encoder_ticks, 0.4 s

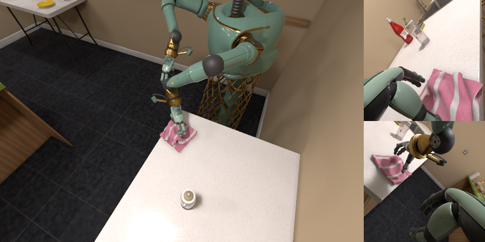R joints 114 17 61 114 64 43 -107, 383 30 133, 0 0 -100, 77 64 0, 36, tips 13 15 104, 18 64 105, 3 64 105. L joints 107 24 38 87 -90 -81 155, 420 268 56, 2 3 -100, 13 -99 -3, 81, tips 13 9 104, 18 -86 105, 3 -86 105. Torso joints 794. Camera 539 676 714, -19 -54 -82, -94 33 0
3350,2238,2743,3342,2774,2533,836,36,13,15,104,18,64,105,3,64,105,3261,2324,2479,3035,1026,1130,3807,81,13,9,104,18,-86,105,3,-86,105,794

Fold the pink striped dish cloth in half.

3350,2238,2743,3342,2773,2532,836,37,12,14,105,18,64,105,3,64,105,3181,2283,2490,2781,1092,1128,3795,81,13,8,104,18,-86,105,3,-86,105,794
